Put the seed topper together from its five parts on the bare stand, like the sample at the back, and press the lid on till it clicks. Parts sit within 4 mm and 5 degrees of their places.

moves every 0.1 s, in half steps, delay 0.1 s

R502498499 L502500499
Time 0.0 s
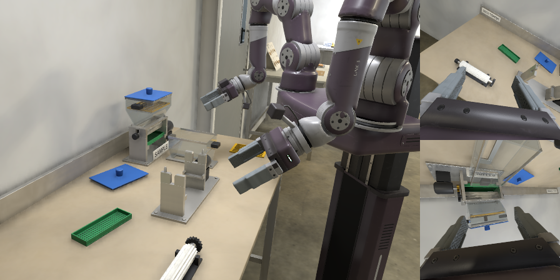C519 R501587592415551488514501401094e552488597 L520582422419559503496489599094e579481433

B501503497
B505510489
B510519478
B515529467
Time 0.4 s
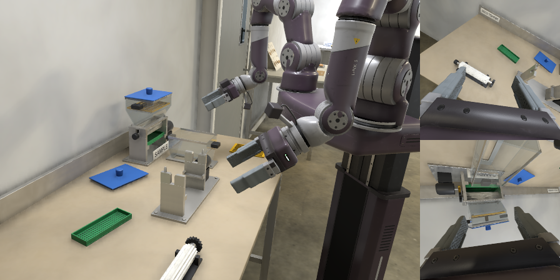C519 R503587592415551490512500401094e553488596 L518582422419559504498490599094e578481431

L497502490 B520538457
B525545449
B529551441
B532556435
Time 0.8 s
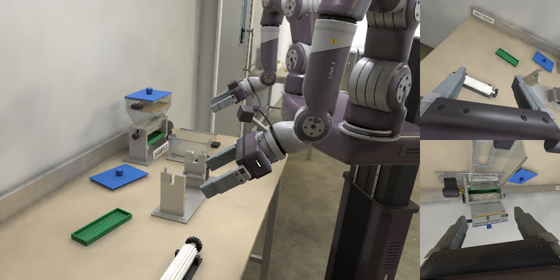C519 R511587586414551501499501400094e560488585 L503582415421559515511490599094e565481418

B533559432
B534560430
B535560430
B534559432
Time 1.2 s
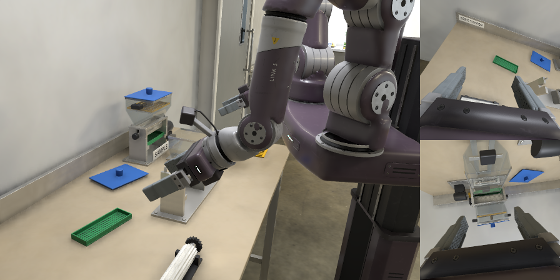C519 R520587576416551518479501402094e569488566 L479582410425559530530489595094e541481402

B531555437
B528550442
B524544449
B519536458
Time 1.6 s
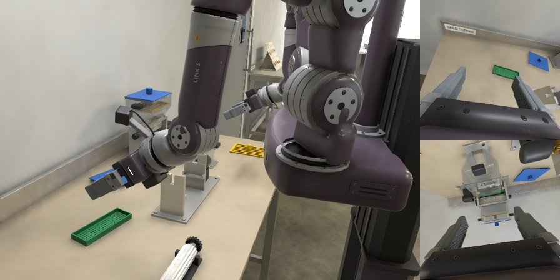C519 R526586565421551533462501408094e573488546 L456582409432559543547489588094e515481390

B515527468
B510518479
hold
hold
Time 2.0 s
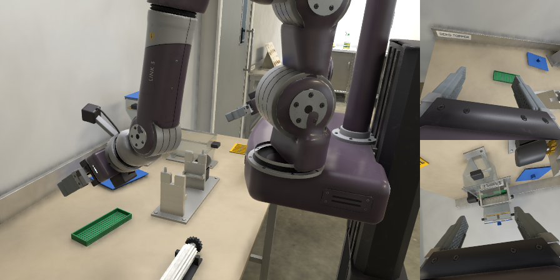C519 R529587560424551540454501411094e574488536 L445582411436559549554489584094e501481386

hold
hold
hold
hold
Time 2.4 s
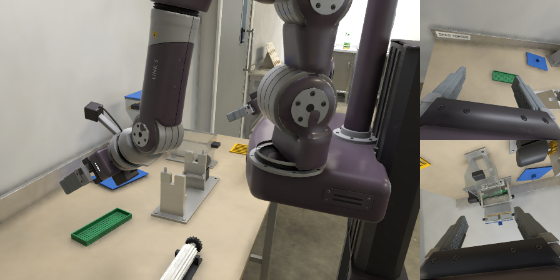C519 R530587561424551539454500411094e574488535 L446582412436559549554490584094e501481386

hold
hold
hold
R502476499500500500497 L502478499
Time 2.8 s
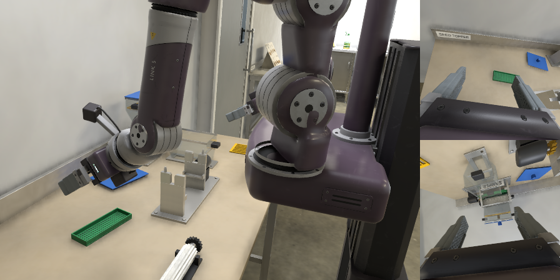C519 R529587561424551539454501411094e574488535 L446582411436559549554489584094e501481386

R501450497 L502454499
R501428497500500500494 L501428497
R501418497500500500491 L502414490500498500500
R500428500 L500426460498492501500
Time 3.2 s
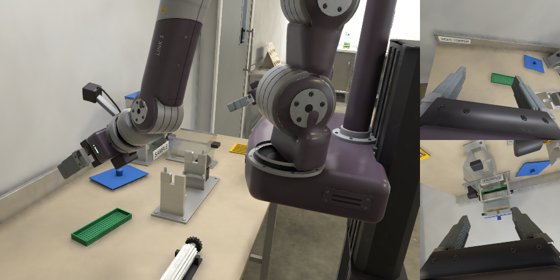C519 R529576561424552540454501411082e573480529 L446571411435559548553490584094e507474387

R500450500 L499454428496484500500
R497472499 L502480402495478498500
Re498494492 L505498392495474498500e500484469
R499498498 L511506389495472498500
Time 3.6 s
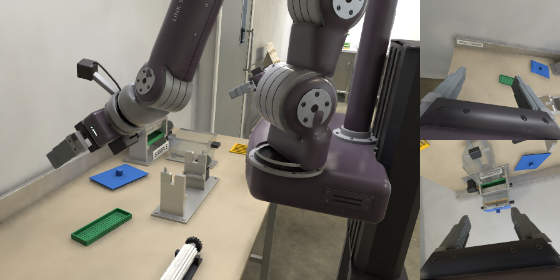C519 R529567561424552540454501411082e572470520 L447563396430561539543492590094e517466386

L515508389494472496500
L521510388492472497500
L529508389492472497500
L535508392493472495500
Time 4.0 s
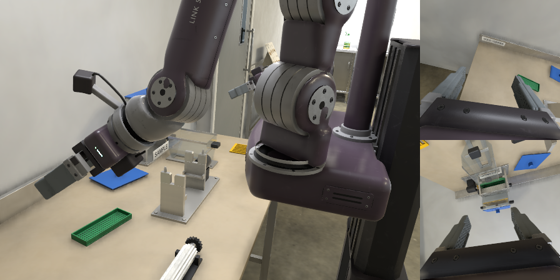C519 R529567560424552539454501411082e572470520 L451564373425563522525495597094e518465379

L539508395493472495500
L541506400493472495500
L542506411495474496500
L536504430495480496500
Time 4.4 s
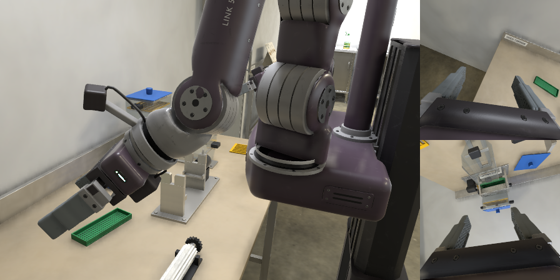C519 R529567560424552539454501411082e572470520 L459566353425566506506498600094e521465374

L526504453496486497500
L512502476
L504502491499496498500
hold
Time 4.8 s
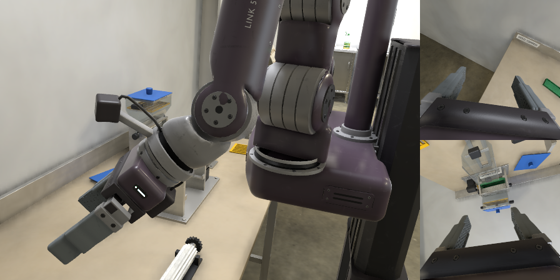C519 R529567560424552540454501411082e572470520 L464566345425566499498500600094e524466371

hold
hold
R496502500502496499500
R482506500509484495500
R462512501520470490500
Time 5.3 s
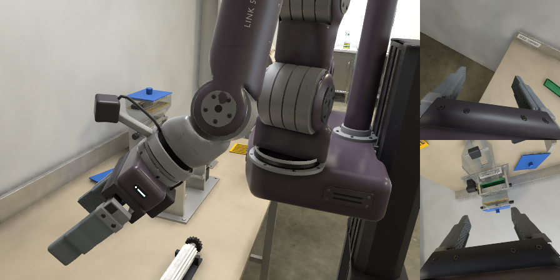C519 R529567560424552539455501411082e572471520 L464566344426567498497500600094e524465371

R442520500529454485500
R423528494540438482500
R403534486551424481500
R385542473560412481500e430542525
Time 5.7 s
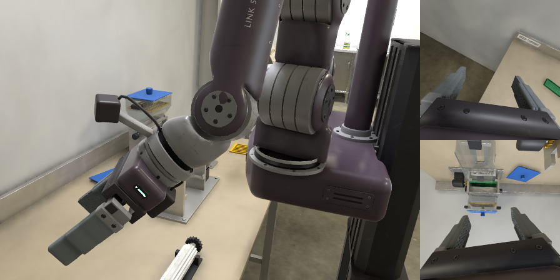C519 R517571560419553524486523404082e566475526 L464566344426567498497500600094e524465371

R370548456571400484500e415550514 Le499498498
R357554436579388491500e403558504 Le496496493
R349558415584380498500
R351564392589374506500
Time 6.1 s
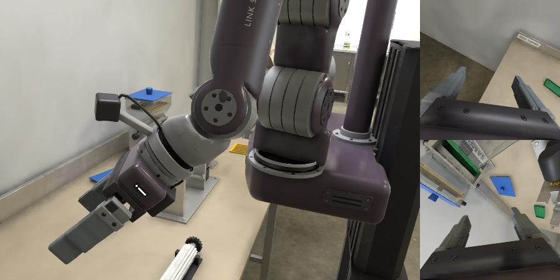C519 R490581552419558493550562440082e549485529 L464566345426567498497500600094e524465371

R355566370590370517500
R367566350585370526500
R383564333582370532500
R402560321576374540500
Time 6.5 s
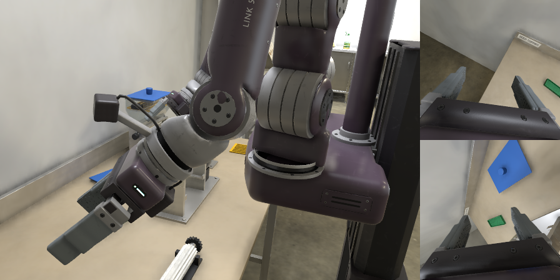C519 R456597521438567460544572553082e519502519 L463566345426567498497500600094e523465371

R421554318567378544500
R443548322559388546500
R462540333550398546500
R478534347541408542500
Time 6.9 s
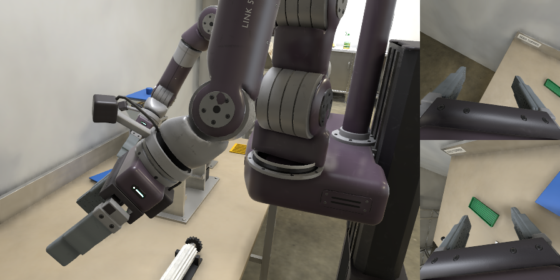C519 R442608488455573449471542586082e507510504 L463567344426567498497500600094e524465371

R489526369532424537500
R497520396524440530500
R502512425516456523500
R503506458509474513500
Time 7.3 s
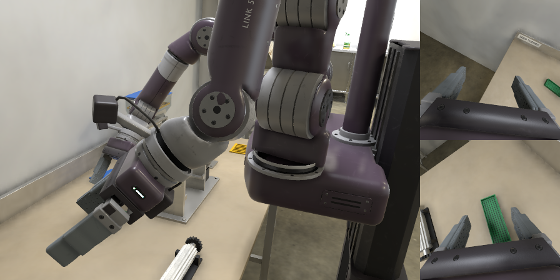C519 R438615458466577446419505558082e503518486 L463567344426567498497500600094e523465371

R503500483504490507500
hold
hold
hold
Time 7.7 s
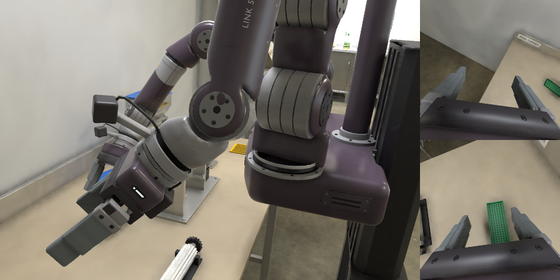C519 R438615454467577445414500552082e503518485 L463567344426567498497500600094e523465371

hold
hold
R504498503
R506496504
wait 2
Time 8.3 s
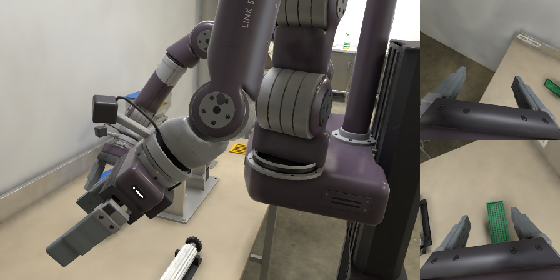C519 R439615454467577445414500552082e503518485 L463567344426567498497500600094e523465371

hold
R494520496
R485544492
R478566487498502501500
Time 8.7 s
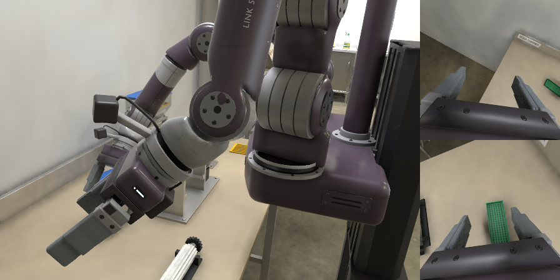C519 R437619453467577445414500552082e501522484 L463567344426567498497500600094e523465371

R472576485
R478572484
R486558485
R492544488
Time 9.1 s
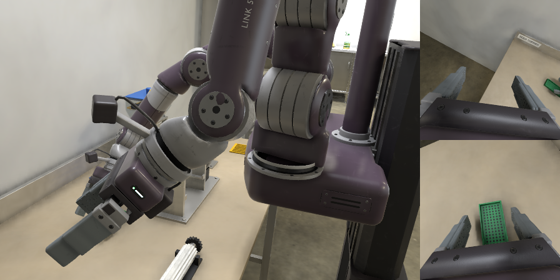C519 R433633450467576445415501552082e498535483 L463567344426567498497500600094e523465371

R494534492
R497520495
hold
hold
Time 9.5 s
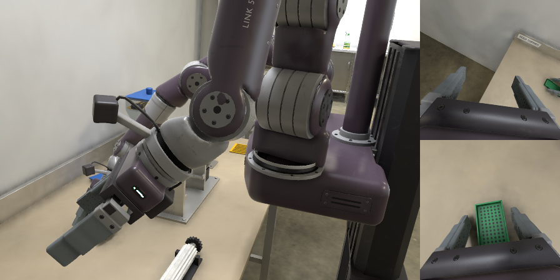C519 R431639448466576445415500552082e497543482 L463567344426567498497500600094e524465371

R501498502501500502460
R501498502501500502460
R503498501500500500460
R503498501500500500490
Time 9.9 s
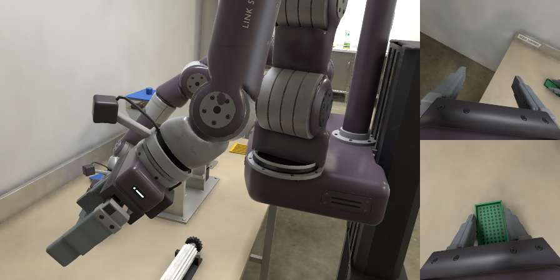C519 R431639448466576445415500552056e497543481 L463567344426567498497500600094e524465371

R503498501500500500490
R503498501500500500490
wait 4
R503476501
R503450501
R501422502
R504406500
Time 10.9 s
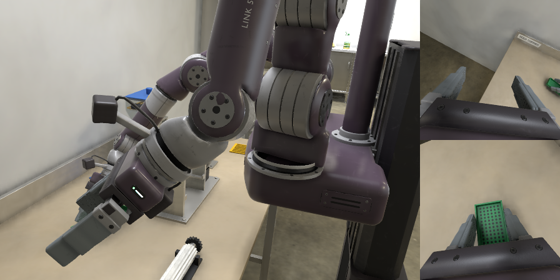C519 R431630448465576445415499553057e498535481 L463567344426567498497500600094e523465371

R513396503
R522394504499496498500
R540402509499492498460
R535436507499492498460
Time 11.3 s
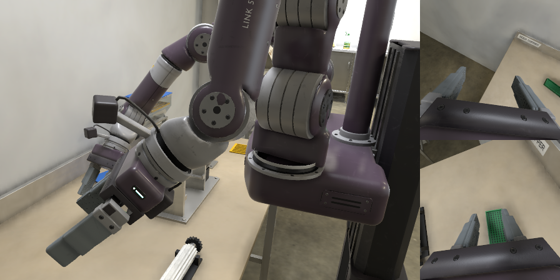C519 R435609449466576445414499551032e502515482 L463567344426567498497500600094e523465371

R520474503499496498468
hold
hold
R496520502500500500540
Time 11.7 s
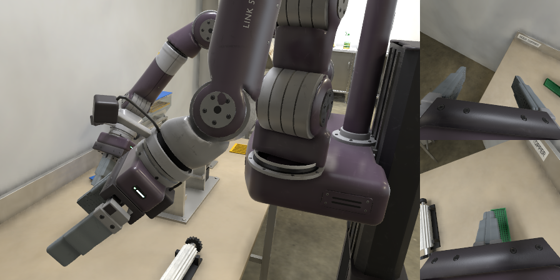C519 R437606449468576444413500550000e504512483 L463567344426567498497500600094e523465371

R493542504500502500540
R488566506500504500540
R483582506500504500540
R482590505500504500540
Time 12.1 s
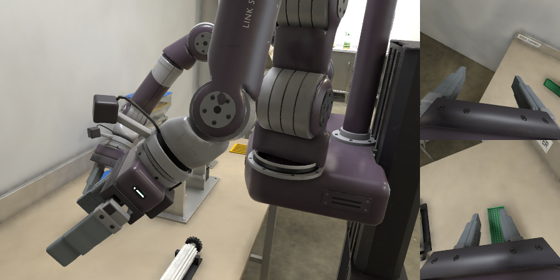C519 R435617450467577445414500551054e501519483 L463567344426567498497500600094e523465371

R483586502500504500513
R487570497
R492554493
R493538490
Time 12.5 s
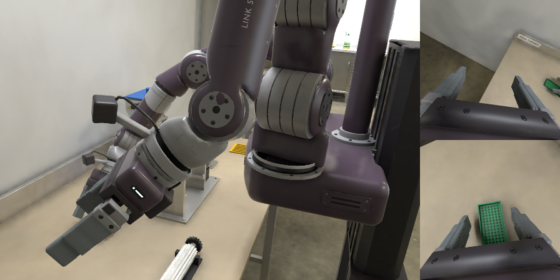C519 R431634449467577445415501552082e497537482 L463567344426567498497500600094e524465371

R495530491
R498516496
R502506499
hold
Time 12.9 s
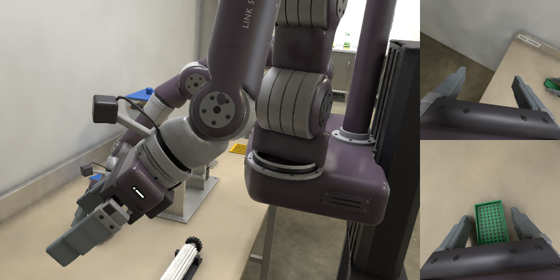C519 R430639448467577445415501552082e496544481 L463567344426567498497500600094e524465371

R503498501501500502460
R501496502501500502460
R501498502500500500460
R503498501498500501490
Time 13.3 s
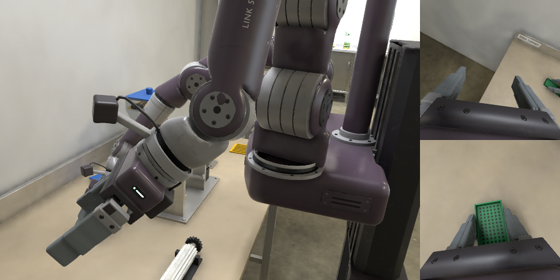C519 R430639448466577445415500552056e497544481 L463567344426567498497500600094e524465371

R503498501498500501490
R503498501500500500490
hold
hold
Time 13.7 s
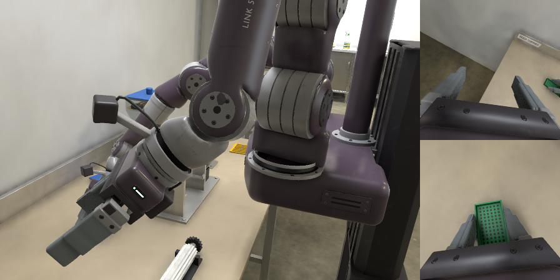C519 R430639448467577445415500552056e497544481 L463567344426567498497500600094e523465371

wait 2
R503476501
R503450501
R503422501
R504404500
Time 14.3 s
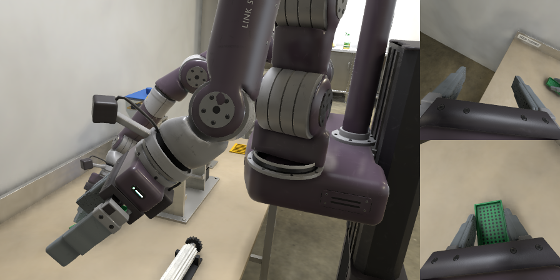C519 R430633448466577445415500553056e497539481 L463567344426567498497500600094e523465371

R513394503499498498500
R523394506499494498500
R543402510499492498500
R560408512499490498500
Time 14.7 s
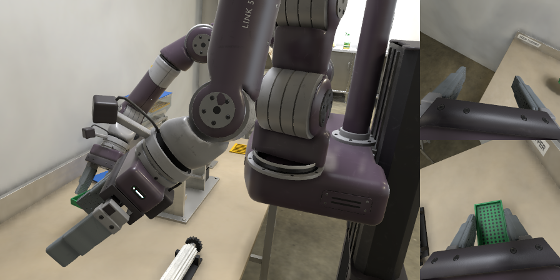C519 R433612449467576445414500551056e500520482 L463567344426567498497500600094e523465371

R572414513499488498500
R577418515499486498500
R585428517499484498500
R590442519499482498500
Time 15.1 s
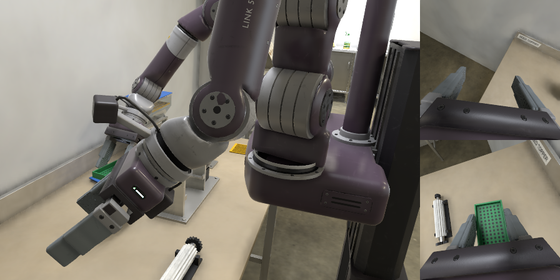C519 R450593452471576442410499543056e513497485 L463567344426567498497500600094e523465371

R595472519499482498500
R592502518499484498500
R574518514499486498500
R548522511
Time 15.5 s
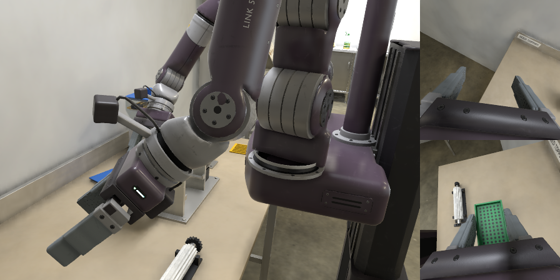C519 R466591455477576439406499535056e520492487 L463567344426567498497500600094e523465371

R525514505
R511506503499498498500
hold
hold
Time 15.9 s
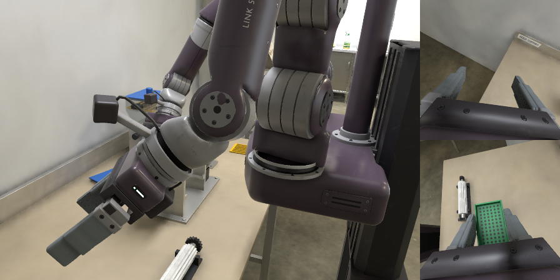C519 R470593456480576438405500532056e521493488 L463567344426567498497500600094e523465371

R503498501 B500499500
B497492500
B492479499
B486465499
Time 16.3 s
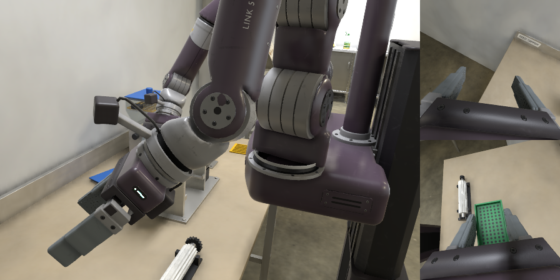C519 R471594457480576439405501532056e522493489 L464567345426567498497499600094e524465372

B482454499
B479447498
B479445498
B480449498
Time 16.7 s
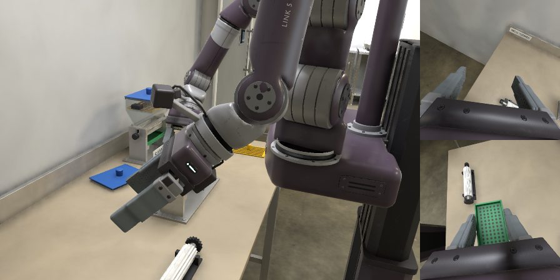C519 R486593476479576438405500532056e535493504 L478566363426567498498500600094e537465387

B483458499
B488470499
B494484499
R495500494502500499500
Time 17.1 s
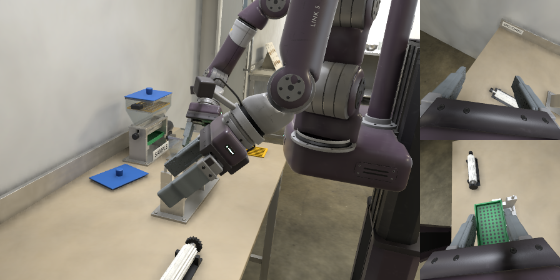C519 R497593489479576438405500532056e547493519 L490566377426567498498500600094e548465401

hold
hold
hold
hold
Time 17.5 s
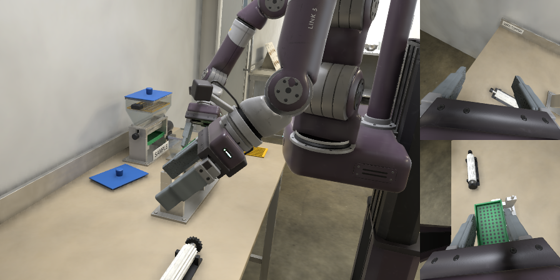C519 R496593488479576439405500532056e548493520 L488567376426567499498500600094e549465402

hold
hold
hold
R476500497
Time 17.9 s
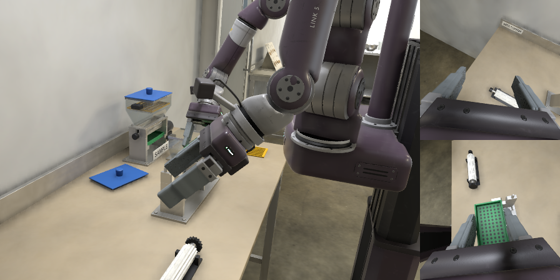C519 R497593489479576439405500533056e548493520 L489567377426567499498500600094e549465402

R453504497503500501500
R446510496
R452518498503502501500
R470526499
